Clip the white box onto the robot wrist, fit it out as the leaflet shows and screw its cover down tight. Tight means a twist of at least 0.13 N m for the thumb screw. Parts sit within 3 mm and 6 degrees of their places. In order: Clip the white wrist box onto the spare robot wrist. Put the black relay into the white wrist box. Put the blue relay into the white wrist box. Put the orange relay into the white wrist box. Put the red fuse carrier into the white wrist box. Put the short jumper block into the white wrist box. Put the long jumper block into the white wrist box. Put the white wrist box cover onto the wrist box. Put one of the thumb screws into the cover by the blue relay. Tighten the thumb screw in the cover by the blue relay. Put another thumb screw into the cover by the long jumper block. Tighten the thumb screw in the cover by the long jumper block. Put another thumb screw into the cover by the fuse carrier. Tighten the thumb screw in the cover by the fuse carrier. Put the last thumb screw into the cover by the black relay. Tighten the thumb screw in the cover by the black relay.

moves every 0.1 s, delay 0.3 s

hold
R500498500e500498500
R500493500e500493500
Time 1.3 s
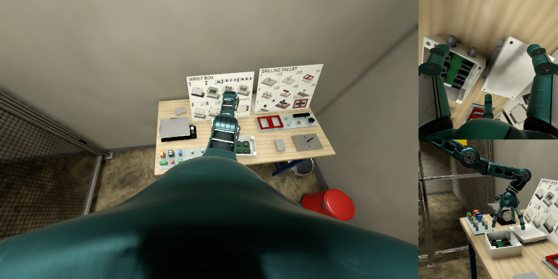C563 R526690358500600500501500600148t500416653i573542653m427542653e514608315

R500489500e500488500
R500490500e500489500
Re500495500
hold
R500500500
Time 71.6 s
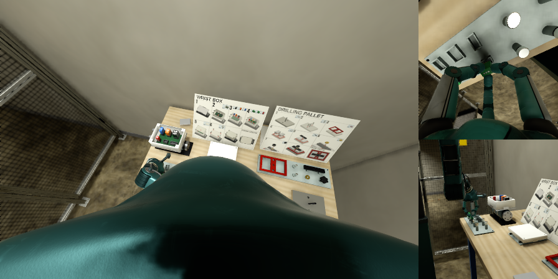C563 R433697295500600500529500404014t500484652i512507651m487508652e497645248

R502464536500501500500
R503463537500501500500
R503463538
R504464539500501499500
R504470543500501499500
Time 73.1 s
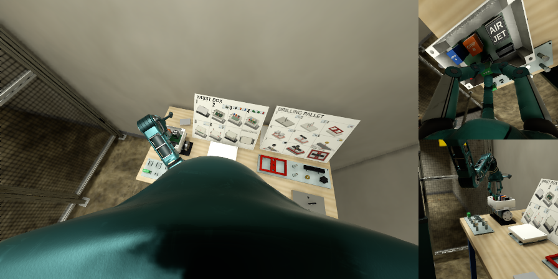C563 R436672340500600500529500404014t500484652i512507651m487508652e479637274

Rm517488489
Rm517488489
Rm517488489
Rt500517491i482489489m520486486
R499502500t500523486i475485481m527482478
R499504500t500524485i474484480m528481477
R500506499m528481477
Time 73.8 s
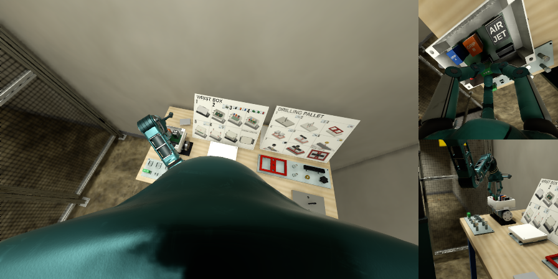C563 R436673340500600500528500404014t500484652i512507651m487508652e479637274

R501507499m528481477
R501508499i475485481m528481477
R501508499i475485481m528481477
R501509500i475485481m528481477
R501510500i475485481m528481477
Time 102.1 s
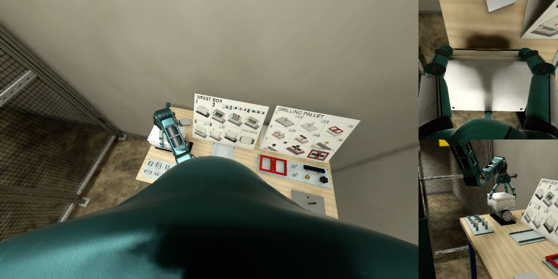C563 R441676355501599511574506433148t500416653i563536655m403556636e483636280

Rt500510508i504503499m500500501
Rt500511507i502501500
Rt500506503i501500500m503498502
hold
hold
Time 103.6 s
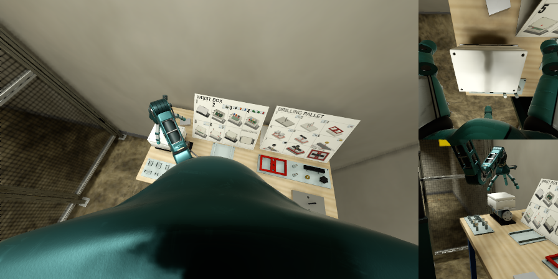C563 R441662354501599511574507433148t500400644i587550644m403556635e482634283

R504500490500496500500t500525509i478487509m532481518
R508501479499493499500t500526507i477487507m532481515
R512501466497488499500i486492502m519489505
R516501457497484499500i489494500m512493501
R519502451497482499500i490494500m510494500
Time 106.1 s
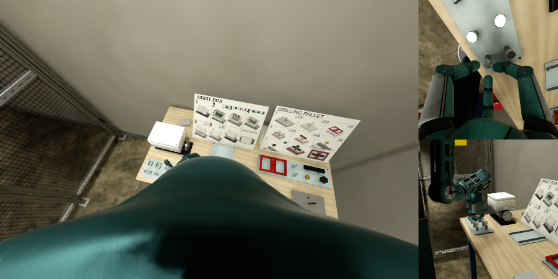C563 R466693287500600500594500535017t500477650i512507648m488507648e507644232

hold
R500502500
R500504500m498501500
R500505499
R501505499
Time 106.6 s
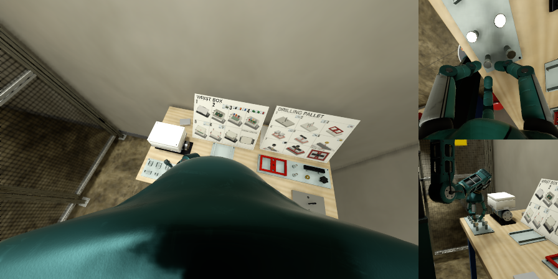C563 R466693287500600500594500535030t500476652i520511652m480511652e507644232

R501507499
R500509500
R500513500
R500514500
R500510500
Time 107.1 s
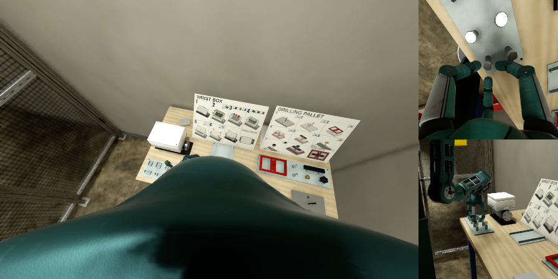C563 R466696286500600500594500535032t500476652i521512652m479512652e507644231

hold
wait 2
Rt500505500i496498500m505497500
Rm509495500
Rt500505500i496497500m504498500
Rt500505500i495497500m505497500
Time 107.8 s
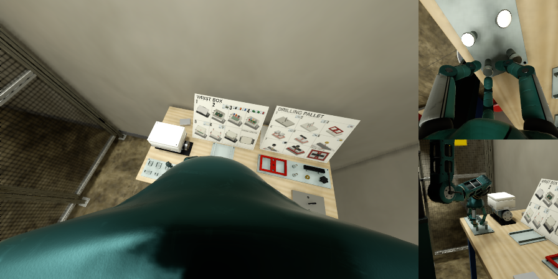C563 R466701286500600500594500535032t500476652i521512652m479512652e507644231

Rt500505500
Rt500503499i497498499m504498499
Rt500506497i492495495m509495495
Rt500511494i486492491m515492491
R500494500t500512494i485491491m516491490
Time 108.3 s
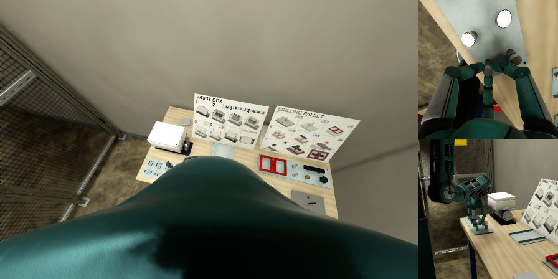C563 R466701286500600500594500535018t500483653i515509653m485508653e507644231

R500482500i486492492
R498472503500499500500
R495469509
R490470518500499500500t500512494i486492492
R485470528500498500500
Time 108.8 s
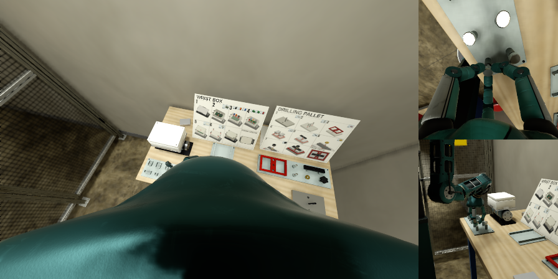C563 R466698286500600500594500535014t500484652i513508651m487507652e507644231

R481469535500499500500
R479468539499503499500
R478467540499507500500
R478466540500510500500
R478466539500511500500
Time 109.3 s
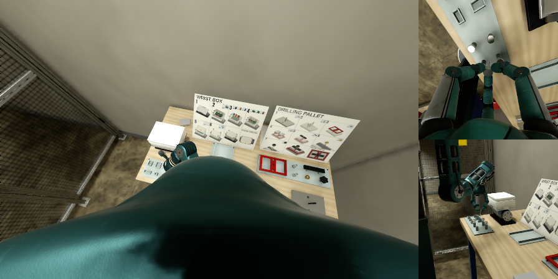C563 R460682297500600500593500537014t500484652i513508651m487507652e501645246

R478467540500511500500
R477471542501507500500
R476477544501500500500
R474484547501491501500
R474491549500485501500i485491491m516490490
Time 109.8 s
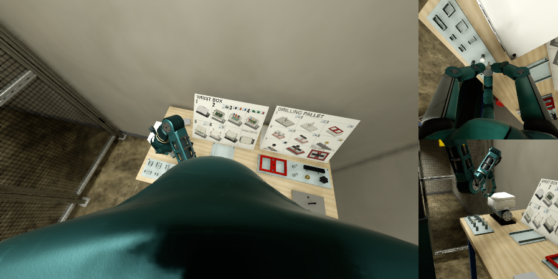C563 R449665317500600499598500522014t500484652i513508651m487507652e490641270

R474497549500482500500
R473499550501481500500
R474500546502480501500
R478500540503479502500
R481501534505475503500
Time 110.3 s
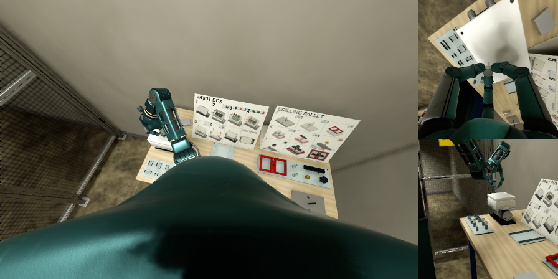C563 R436658341501600499593500536014t500484652i513508651m487507652e478627294

R485501527510463503500
R488501520514450504500
R489501517518444502500
R489501516521444500500
R490501514522444497500
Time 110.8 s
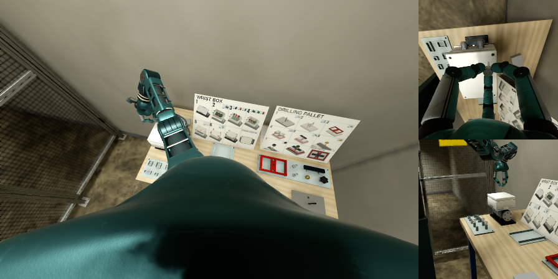C563 R425658361497600506568497574014t500484652i513508651m487507652e468603312

R492502511520445493500
R494501507517446489500
R497501503513446484500
R501501498508446481500
R504500493504446479500
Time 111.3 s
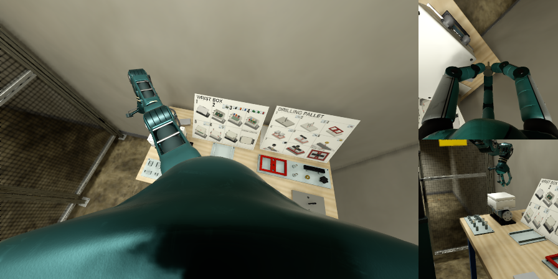C563 R419658370481594529477467591014t500484652i513508651m487507652e461594313

R508501487499446479500
R509501485494445479500
R507501489493444481500
R504501494493444484500
R502502497493443488500
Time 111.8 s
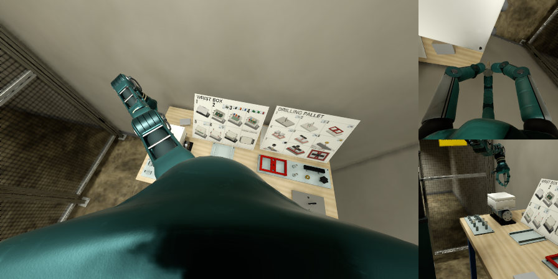C563 R420659368484596522406478525014t500484652i513508651m487507652e454595308

R501502499494443491500
R500502500497443495500
R500501500499443499500
R502501500500445500500
R502501500501449500500
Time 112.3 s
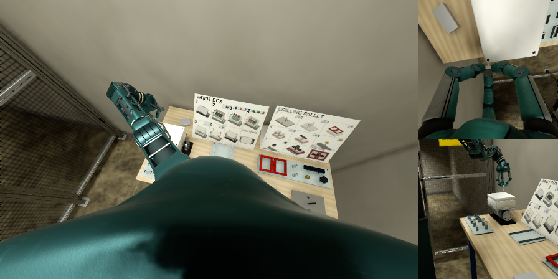C563 R423660364499600501426500433014t500484652i513508651m487507652e454603302

R501501500501458500500
R500501501500469500500
R500501501500483500500
R500500500i486491492m516490490
hold
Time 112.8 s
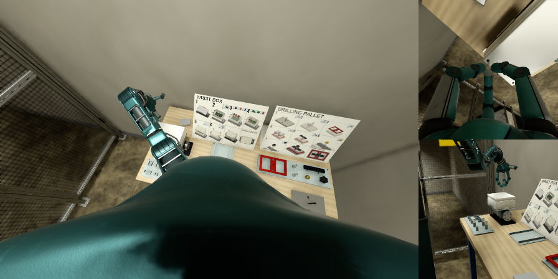C563 R422660364500600500509500400014t500484652i513508651m487507652e463618296

hold
hold
R501501499
R501503498499500500500
R501505499
R500505500
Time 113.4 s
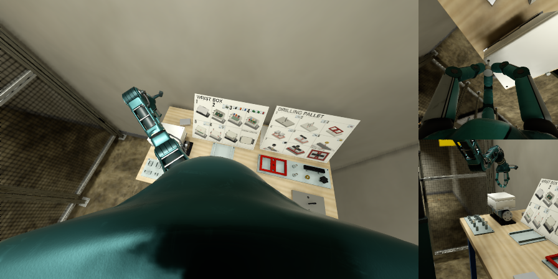C563 R422660365500600501524501403014t500484652i513508651m487507652e465619296

R500506500
R500506499
R501505499
hold
hold
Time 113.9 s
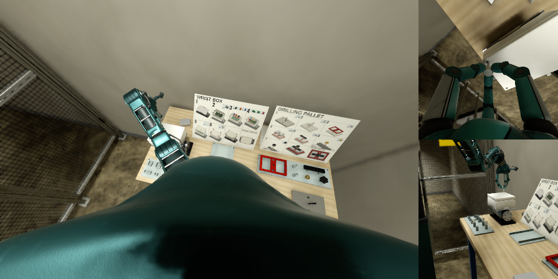C563 R423663364500600500524500403014t500484652i513508651m487507652e465619295

hold
R500502501
R500505501
R500508501
R500509500
R500507500
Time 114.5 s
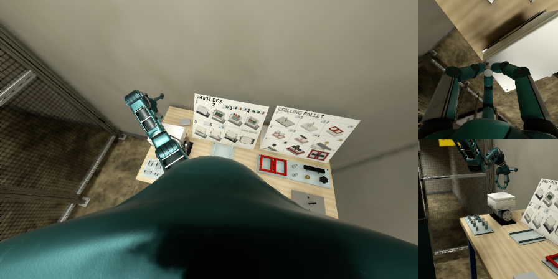C563 R423664364500600500524500403014t500484652i513508651m487507652e465620295

R500504500500504500500
R500502500500524500500
R501500499500545500500
R500500499500557500500
R500500500500560500500
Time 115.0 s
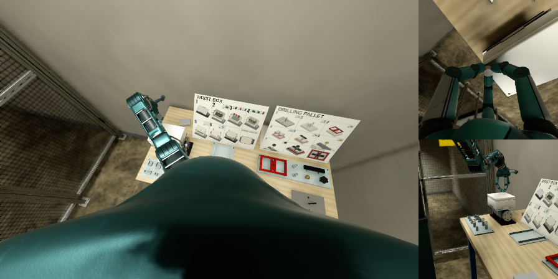C563 R423668364500600500522500402014t500484652i513508651m487507652e465620295

R500500499502561502500
R501500499504561504500
R501500498506560508500
R501500498507560512500
R502500498506560514500
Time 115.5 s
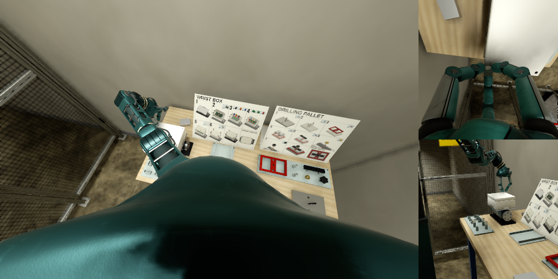C563 R423668364498600501434499425014t500484652i513508651m487507652e455607300

R501500498503559515500t500513494i487491493m516489490
R501500499500559515500t500512494i487491493m517489489
R500499499497559516500i487491492m518488488
R500499500495558516500
R500499500492557515500
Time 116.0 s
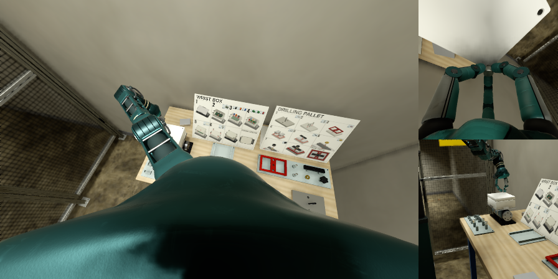C563 R423668364487597518404484521014t500485651i513508651m486508652e453597306

R500500501490558513500
R499500501488559511500
R499500502486559509500t500510495i485491491m517489489
R499500502485559506500
R499500502485559502500
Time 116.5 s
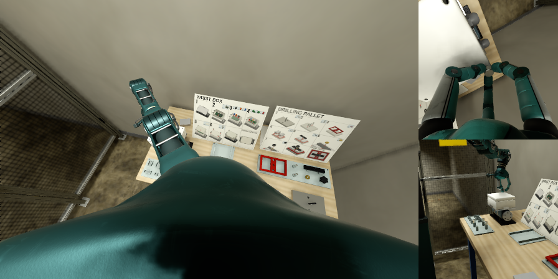C563 R423668364486596523475474593014t500486650i514508652m486508652e461596312

R499500502485559500500
R499500502488558499500
R500500502492557498500
R500500501497557499500
R500500500499559500500
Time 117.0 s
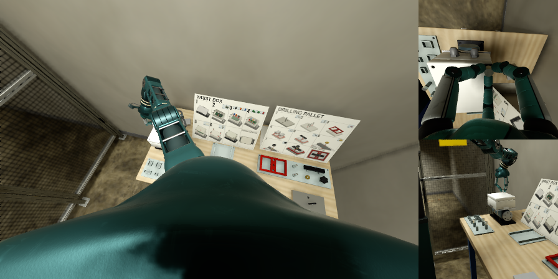C563 R423668364497600507572498570014t500485651i514508652m487507651e467597315

R501500500500560500500
R501500500500559500500
R500500500501541500500
R500499500501518501500
R500499500501504500500
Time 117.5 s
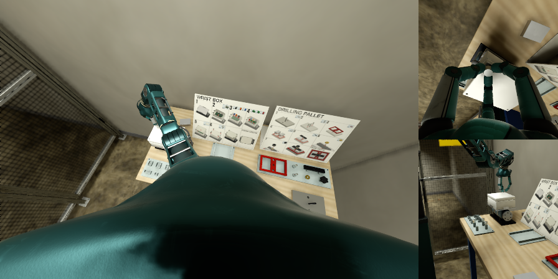C563 R423668364501600499597499474014t500485651i513508651m487507651e471616303

hold
hold
Rt500510495i488493493m515491491
R501498500500499500500t500504498i495497498m506496497
Rt500499500i501500500m499500500
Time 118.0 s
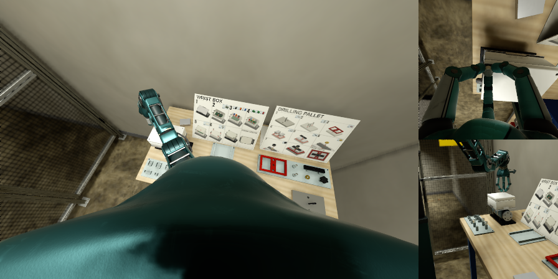C563 R422668364500600500581500441014t500485651i513508651m487508652e470620298

R501498500500495500500t500499500
R501499499500475500500t500498500i501501500m499501500
R501500499500454500500t500498500i502501500m499501500
R500500500500442500500t500497500i503502500m497502500
R500500501500440501500t500497499
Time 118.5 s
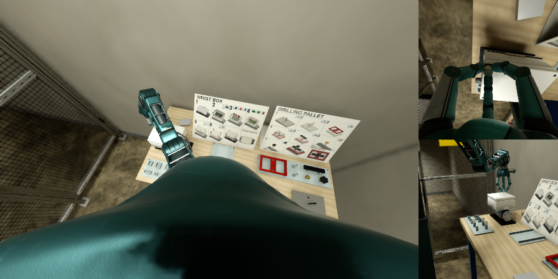C563 R423667364501600500584499446018t500483652i515509652m485509652e470620298

R500499501502440501500
R500499500505440502500t500499500i502501500m498501500
R500499498510439502500t500499501m498501500
R501499497513440502500t500499501i502501500
R501499497514441500500t500499501
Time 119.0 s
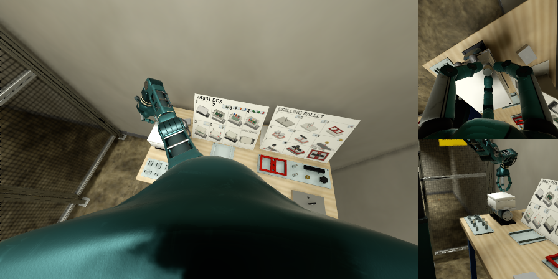C563 R423668364500600503590499543025t500479651i518510652m482510652e469606310

R501498498514441497500
R500498499514441494500
R499499499513441491500m499500500
R499499499511442488500
R500499499509442487500
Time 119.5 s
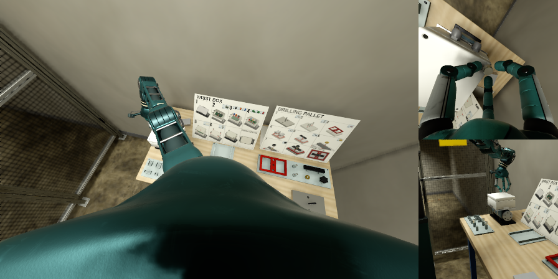C563 R423667364487597520506481598029t500477652i520511652m481511652e464596314

R500500500507442486500
R500501500505442485500
R499501502503442484500
R498501502500441484500
R498500502496440485500
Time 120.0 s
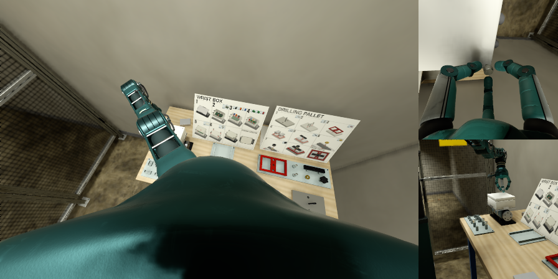C563 R423667364485597520417476550029t500477652i520511652m480512652e456596309

R498500502494440487500
R499501502494442490500
R500502501496444493500
R500501500498444496500
R501500500499442499500
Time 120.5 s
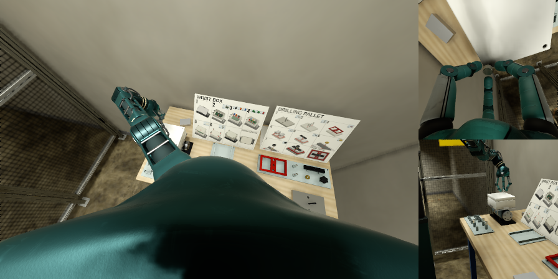C563 R423667364496600504413498450029t500477652i520511652m480512652e452598304

R501500500500440500500
R501500500500441501500t500499500
R501500500501459501500
R501500501501482501500
hold
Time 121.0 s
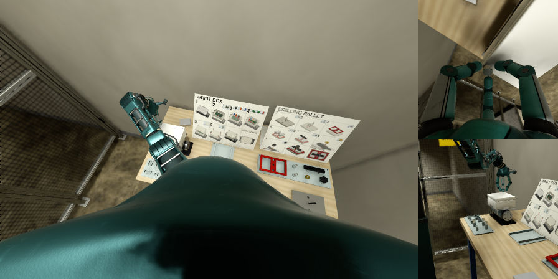C563 R422667364500600499498499400029t500477652i520511652m480512652e461616296

hold
R500500500t500502500m501499500
Rt500505500i497498500m504498500
hold
Rt500505500m504498500
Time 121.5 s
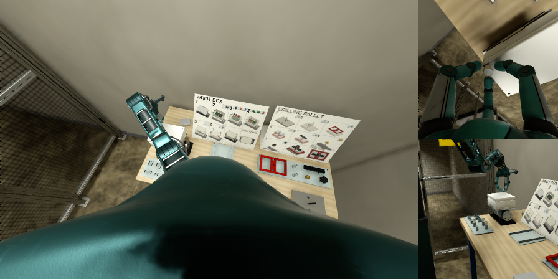C563 R423667364500600500524500403030t500476652i520511652m480512652e466620295

Rt500505500i497498500m504498500
Ri497498500m504498500
Rt500500499i497498501
Rt500501499i499499500m501500499
Rt500506498i495497498m506496497
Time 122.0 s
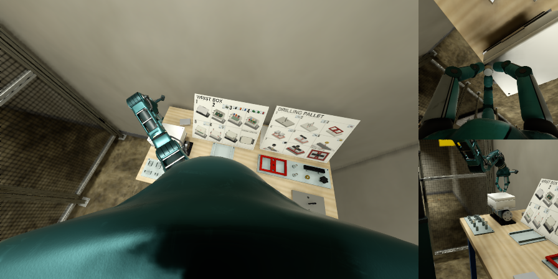C563 R422667364499600500524500403019t500483653i516509652m485509652e466620295

Rt500512495i489494493m512493493
R500500500500501499500t500513494i487492492m515491492
R501500499500519499500t500510495i490494494m511493494
R501500499499542500500t500509496i491495495
R500500499500557500500t500510496i490494495m511493494
R500500499500561500500t500512495i489493494m513492493
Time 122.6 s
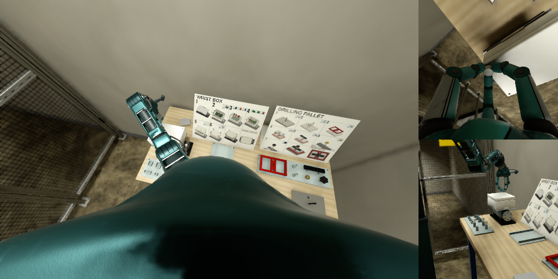C563 R423668364500600500521500402015t500485652i514508652m486508652e465620295

R500500499501560501500t500513494i487492492m514491492
R500500499503558503500m515491491
R501500498505558506500m515491491
R501500497507559510500i486492492m515491491
R501500497507560513500
